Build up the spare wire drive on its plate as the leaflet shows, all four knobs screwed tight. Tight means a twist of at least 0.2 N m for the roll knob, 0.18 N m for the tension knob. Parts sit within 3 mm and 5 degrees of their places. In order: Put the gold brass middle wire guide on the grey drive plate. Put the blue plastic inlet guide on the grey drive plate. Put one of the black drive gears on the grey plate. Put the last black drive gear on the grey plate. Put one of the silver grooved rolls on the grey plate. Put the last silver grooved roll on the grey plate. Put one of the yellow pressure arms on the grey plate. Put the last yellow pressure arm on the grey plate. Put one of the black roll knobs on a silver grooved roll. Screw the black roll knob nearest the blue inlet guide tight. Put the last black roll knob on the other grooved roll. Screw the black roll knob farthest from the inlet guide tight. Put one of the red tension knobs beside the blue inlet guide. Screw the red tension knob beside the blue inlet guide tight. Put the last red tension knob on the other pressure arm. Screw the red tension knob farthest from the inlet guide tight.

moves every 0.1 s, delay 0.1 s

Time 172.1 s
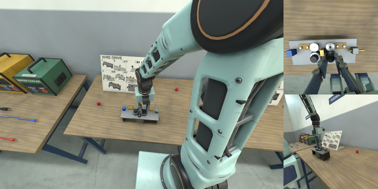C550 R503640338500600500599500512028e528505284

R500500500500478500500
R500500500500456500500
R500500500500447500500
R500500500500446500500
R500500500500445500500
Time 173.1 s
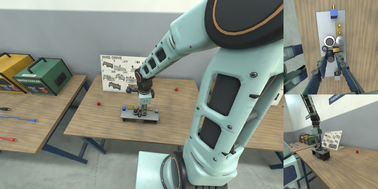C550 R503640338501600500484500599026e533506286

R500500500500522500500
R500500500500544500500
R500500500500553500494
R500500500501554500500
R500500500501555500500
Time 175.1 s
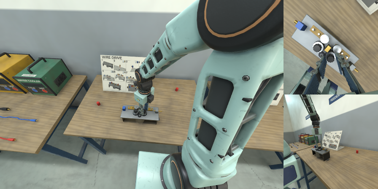C550 R503640338500600501557499582032e530505285

R500500500499445500500
R500500500500449501500
R500500500500468500500
hold
hold
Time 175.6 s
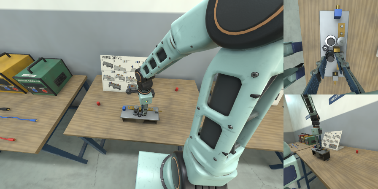C550 R503640338501600500480500598032e534506286

hold
R500500500500501500488
R500500500500505500500
R500500500500524500500
R500500500500544500500
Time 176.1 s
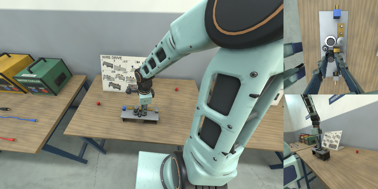C550 R503640338501600500487500599025e534506286

R500500500500553500500
R500500500501554500494
R500500500501554500500
R500500500500553500500
R500500500500554500500
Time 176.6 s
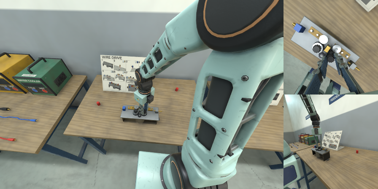C550 R503640338500600500576500565025e530505285

R500500500500550500510
R500500500500531500508
R500500500500509500500
R500500500500480500500
R500500500500456500500
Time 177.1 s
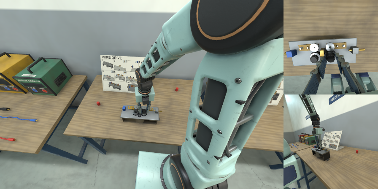C550 R503640338500600500599500517033e528505284

R500500500500447500500
R500500500500445500500
R500500500500445500500
R500500500500445500500
R500500500500444500500
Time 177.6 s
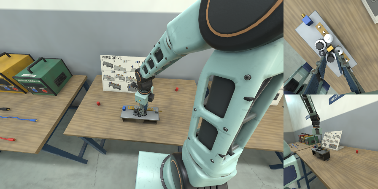C550 R503640338500600500539500592033e531506285

R500500500499449500487
R500500500499469500500
R500500500500494500500
R500500500501523500500
R500500500500544500500
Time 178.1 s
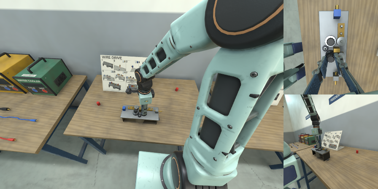C550 R503640338500600500487500599025e534506286

R500500500500553500494
R500500500500554500500
R500500500500553500500
R500500500500553499500
R500500500500554499500
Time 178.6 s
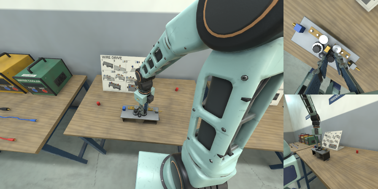C550 R503640338500600500577500564025e530505285

R500500500501550500510
R500500500501532500508
R500500500500509500500
R500500500499479500500
R500500500500456500500
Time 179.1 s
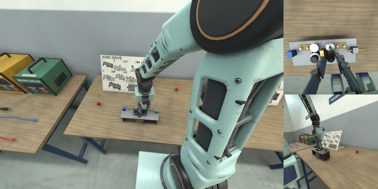C550 R503640338500600500599500517033e528505284

R500500500500447500500
R500500500500445500500
R500500500500446500500
R500500500500446500500
R500500500500446500500
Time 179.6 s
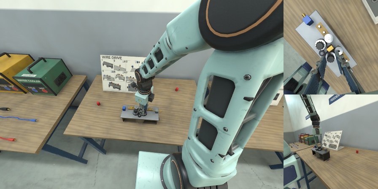C550 R503640338500600500538499593033e531506285

R500500500499450500487
R500500500499469500500
R500500500500495500500
R500500500500522500500
R500500500500544500500
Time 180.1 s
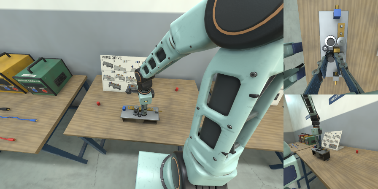C550 R503640338501600500487500599025e534506286

R500500500501553500494
R500500500501554500500
R500500500500553500500
R500500500500554500500
R500500500500555499500
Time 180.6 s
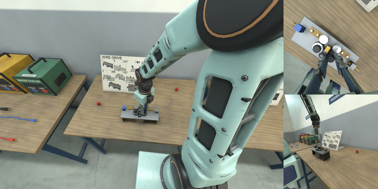C550 R503640338500600500576500565025e530505285

R500500500500550499510
R500500500500531500507
R500500500500511500500
R501500500500495500500
R500500500500486500500
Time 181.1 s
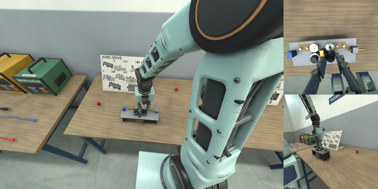C550 R503640338500600500599500512032e528505284

R500500500500482500500
R500500500500481500500
R500500500500481500500
R500500500500479500500
R500500500500467500500
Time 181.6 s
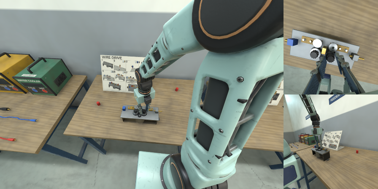C550 R503640338500600500589500545032e529505284

R500500500500453500500
R500500500500447500500
R500500500500446501500
R500500500499446500500
R500500500499449500500
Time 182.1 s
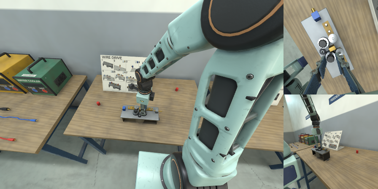C550 R503640338500600500518500598032e532506285

R500500500500468500500
hold
hold
hold
R500500500500501500488
R500500500500505500500
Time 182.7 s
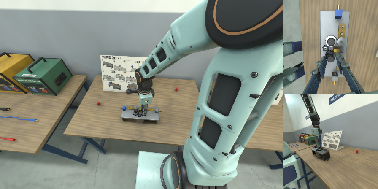C550 R503640338500600500480500598032e534506286

R500500500500524500500
R500500500500544500500
R500500500500552500500
R500500500500554500494
R500500500500554500500
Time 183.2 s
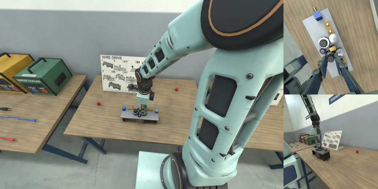C550 R503640338500600500535500594025e531506285

R500500500500552500500
R500500500500538500500
R500500500500524499500
R500500500500519499500
R500500500500518500500
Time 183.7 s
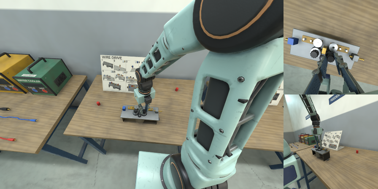C550 R503640338500600500592500540025e529505284

R500500500501517500500
R500500500501516500510
R500500500500511500507
R500500500499502500500
R500500500500478500500
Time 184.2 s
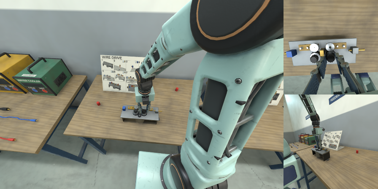C550 R503640338500600500599500511032e528505284

R500500500500456500500
R500500500500447500500
R500500500500445500500
R500500500500445500500
R500500500499446500500
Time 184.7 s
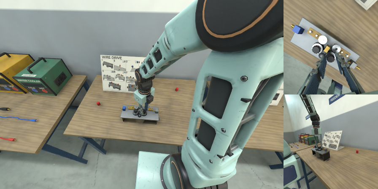C550 R503640338500600500564499577032e530505285

R500500500499445500500
R500500500500449501488
R500500500500469500500
R500500500500495500500
R500500500500522500500
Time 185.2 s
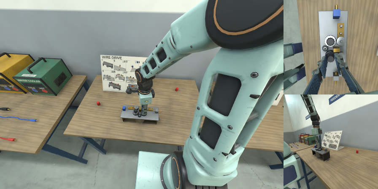C550 R503640338500600500482500598025e533506286

R500500500500544500500
R500500500500553500494
R500500500500553500500
R500500500500553500500
R500500500500551499500
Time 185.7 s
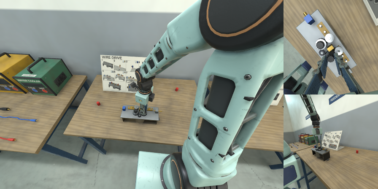C550 R503640338500600500553500585025e531506285

R500500500500538499500
R500500500500525500500
R500500500501519500500
R500500500501518500500
R500500500500518500500
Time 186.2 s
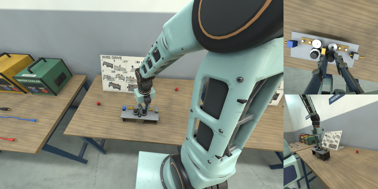C550 R503640338500600500594500534025e528505284

R500500500500516500510
R500500500500511500507
R500500500500501500500
R500500500500478500500
R500500500500456500500
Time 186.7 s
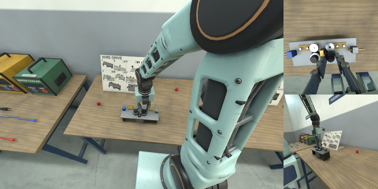C550 R503640338500600500599500512032e528505284

R500500500500447500500
R500500500499445500500
R500500500499444500500
R500500500500445500500
R500500500500445500500
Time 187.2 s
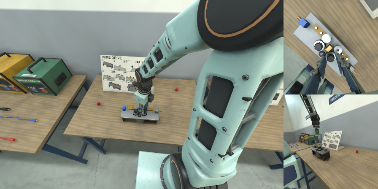C550 R503640338500600500548500588032e531506285

R500500500500450500488
R500500500500469500500
R500500500500494500500
R500500500500523500500
R500500500500544500500
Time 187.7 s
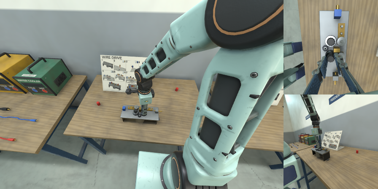C550 R503640338501600500483500599025e533506286

R500500500500552500494
R500500500500553500500
R500500500500554500500
R500500500500551500500
R500500500500538500500
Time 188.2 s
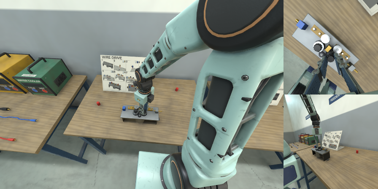C550 R503640338500600500570500572025e530505285

R500500500500525500500
R500500500500519499500
R500500500500517499500
R500500500501517500500
R500500500501516500510
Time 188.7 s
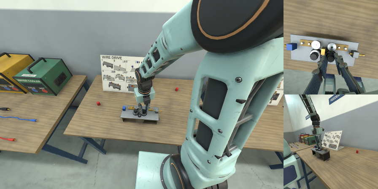C550 R503640338500600500596500527025e528505284

R500500500500511500507
R500500500500502500500
R500500500500478500500
R500500500500456500500
R500500500499446500500
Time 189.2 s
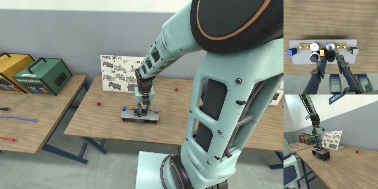C550 R503640338500600500597500524032e528505284

R500500500499445500500
R500500500500445500500
R500500500500446500500
R500500500500446500500
R500500500500449501500
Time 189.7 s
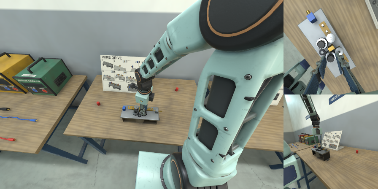C550 R503640338501600500528500596032e532506285

R500500500500468500500
R500500500500489500500
hold
hold
R500500500500501500488
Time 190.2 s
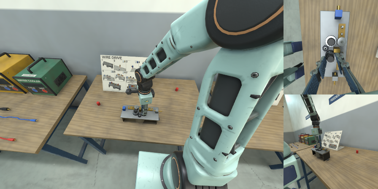C550 R503640338500600500480500598032e534506286

R500500500500506500500
R500500500500524500500
R500500500500543500500
R500500500500552500500
R500500500500554500494
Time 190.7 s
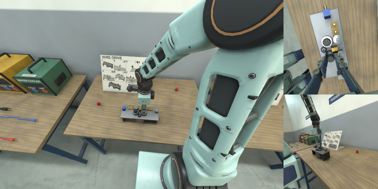C550 R503640338500600500515500599025e532506285

R500500500500554500500
R500500500500554500500
R500500500500553500500
R500500500500550500510
R500500500500531500507
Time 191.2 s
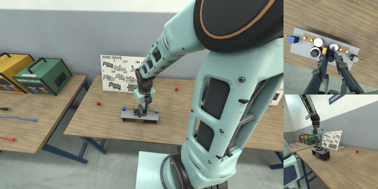C550 R503640338500600500593500538025e529505284

hold
R500500500500495500500
R500500500500486500500
R500500500500482500500
R500500500500481500500
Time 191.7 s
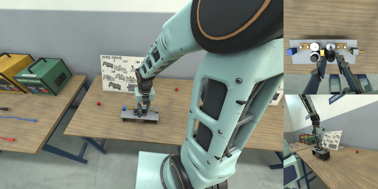C550 R503640338500600500598500521032e528505284

R500500500500482500500
R500500500500479500500
R500500500500466500500
R500500500500453500500
R501500500500447500500
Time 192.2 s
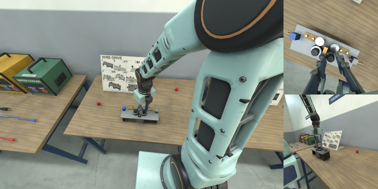C550 R503640338500600500578500562032e530505284

R500500500500445500500
R500500500500446500500
R500500500500449500488
R500500500500470500500
R500500500500495500500
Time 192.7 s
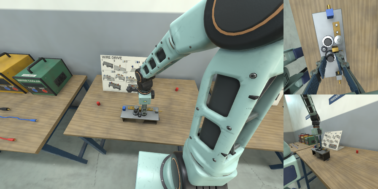C550 R503640338500600500489500599032e533506286

R500500500500522500500
R500500500500544500500
R500500500500553500494
R500500500500551500500
R500500500500538500500
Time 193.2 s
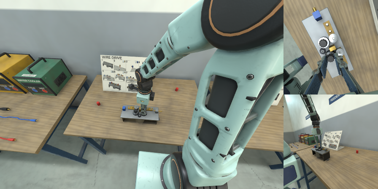C550 R503640338500600500536500593025e531505285

R500500500500525500500
R500500500500519500500
R500500500500517500500
R500500500500518500500
R500500500500520500500
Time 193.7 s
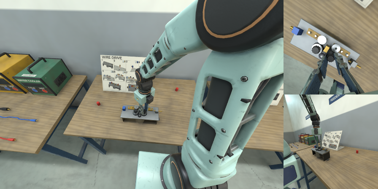C550 R503640338500600500577500563025e530505284

R500500500500500500500
hold
hold
hold
hold
R500500500500499500510
